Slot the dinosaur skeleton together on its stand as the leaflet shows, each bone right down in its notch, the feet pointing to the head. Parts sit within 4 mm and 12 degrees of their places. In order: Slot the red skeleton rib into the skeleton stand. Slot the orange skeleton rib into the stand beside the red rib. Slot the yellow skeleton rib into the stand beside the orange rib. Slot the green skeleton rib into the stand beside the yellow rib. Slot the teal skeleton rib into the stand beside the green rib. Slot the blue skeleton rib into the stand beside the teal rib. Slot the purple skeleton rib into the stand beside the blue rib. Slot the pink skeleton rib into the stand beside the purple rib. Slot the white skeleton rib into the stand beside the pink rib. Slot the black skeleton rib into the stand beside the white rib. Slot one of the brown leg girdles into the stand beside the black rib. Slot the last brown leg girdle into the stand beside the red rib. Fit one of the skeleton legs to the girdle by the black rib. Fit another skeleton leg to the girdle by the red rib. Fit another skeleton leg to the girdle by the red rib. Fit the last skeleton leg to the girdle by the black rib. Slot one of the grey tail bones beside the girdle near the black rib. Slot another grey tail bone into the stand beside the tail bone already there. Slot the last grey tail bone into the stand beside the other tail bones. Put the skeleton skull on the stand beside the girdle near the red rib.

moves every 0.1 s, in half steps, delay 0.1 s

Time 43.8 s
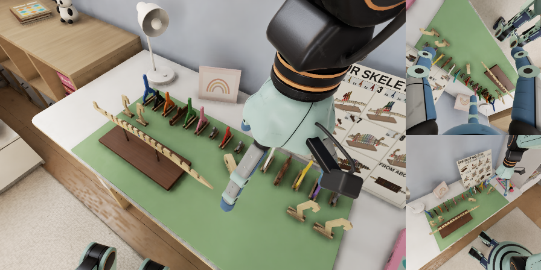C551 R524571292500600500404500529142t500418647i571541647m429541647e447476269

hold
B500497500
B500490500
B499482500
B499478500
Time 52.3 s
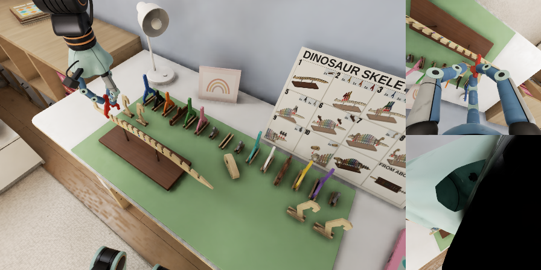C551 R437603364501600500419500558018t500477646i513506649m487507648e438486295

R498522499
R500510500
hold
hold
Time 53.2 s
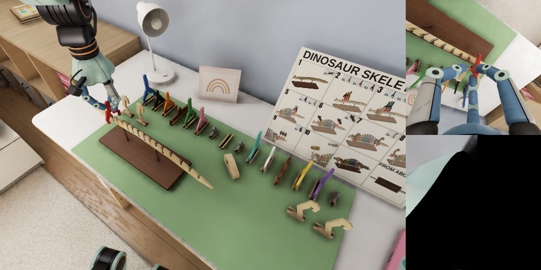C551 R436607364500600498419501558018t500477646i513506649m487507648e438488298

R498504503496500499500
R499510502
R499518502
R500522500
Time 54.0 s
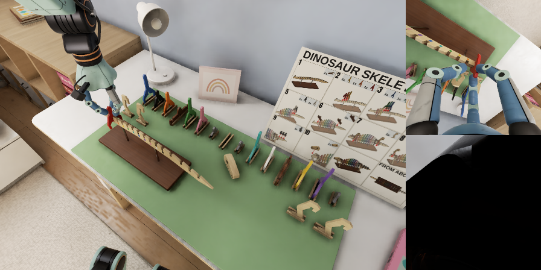C551 R435614365501600495419503559018t500477646i513506649m487507648e437492303

R500510500
hold
hold
hold
Ri498500499m502500499
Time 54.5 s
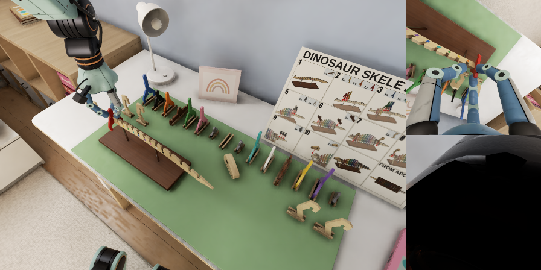C551 R436615365501600495419503559018t500477646i513506649m488507648e437493304

Ri499500500m501500500
Rt500498500i502501500m498501500
Rt500495500i504502500m496502500
Rt500493500i511507499m489507499
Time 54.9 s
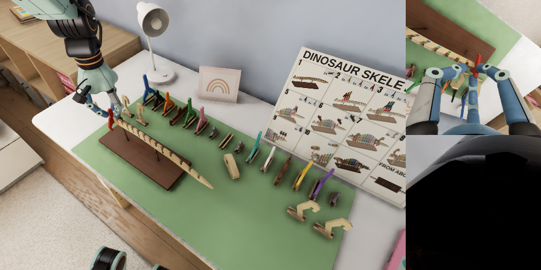C551 R436615365501600495419503559019t500477646i514507649m487507648e437493304

Rt500498500i509506498m491506499
Rt500503500i505504498m495504499
Ri501501499m499501499
R500490500
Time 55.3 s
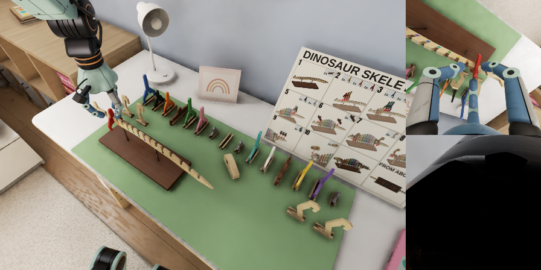C551 R435615365501600495419503559036t500473646i522512647m478513647e437493304

R500474500i499500500
R510460510
R531454526
R555470544502500501500
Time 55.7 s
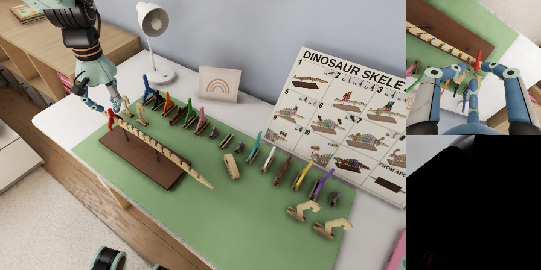C551 R437609366501600495419503559033t500476646i522513647m478513646e438491302

R571504558
R578524566503500500500
R575530566
R572528564506498499500
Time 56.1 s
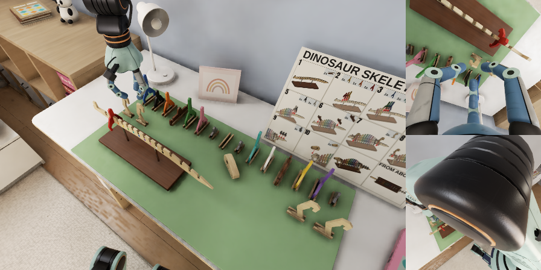C551 R451609377500600496419502559033t500476646i521513647m478513646e443497308

R578530566
R574532561504500501500
R563534552
R545530536504500498500
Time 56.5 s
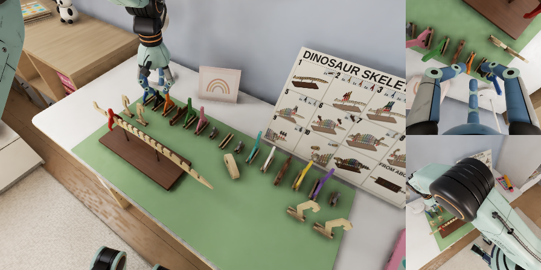C551 R467615391499600498419500558033t500476646i521513647m478513646e451511318

R520524517
R505514504
hold
hold
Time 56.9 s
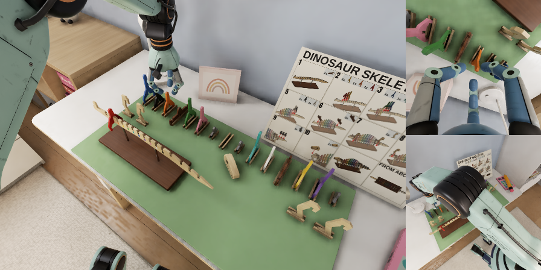C551 R473621396500600500419500558033t500476646i521513647m478513646e454518322

hold
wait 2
R496514502t500501500i498499500m502499500
R495526504t500504499i494496498m506497498
R496530502t500501500i498499500m501499500
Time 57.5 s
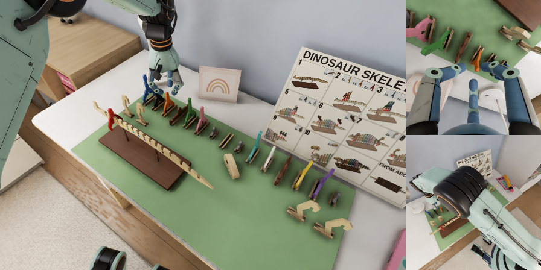C551 R473622396500600500419500558033t500476646i521512647m479512646e454518322

R497528500t500504499i495497498m504497498
R499516502t500501500i499500500m500499500
R500506500t500503499i495497498m505497499
Rt500498501i503501501m499501501
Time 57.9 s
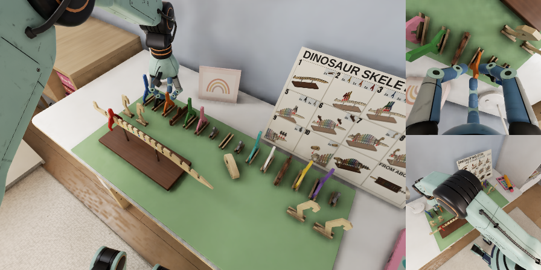C551 R472627397500600500419500558023t500480646i516510645m482510645e454521323

Rt500498501
Rt500497501i497499500m503499500
Ri497499500m503499500
hold
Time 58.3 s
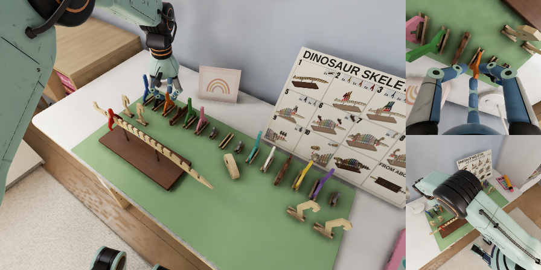C551 R472627396500600500419500558025t500478646i518510646m482510646e454521323

Ri498498500m502498500
Ri498498500m502498500
Ri498498500m502498500
Ri497499500m503499500
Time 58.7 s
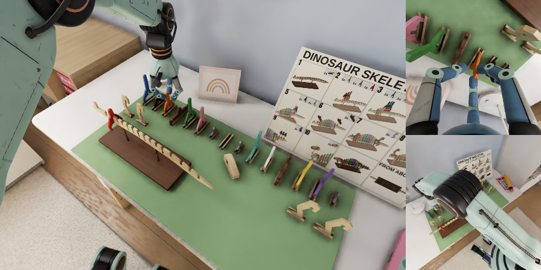C551 R472627396500600500419500558020t500477647i514508646m486508646e454521323

hold
Ri497500500m503500500
Ri496500500m504500500
Rm504501500
Ri496500500m504501500
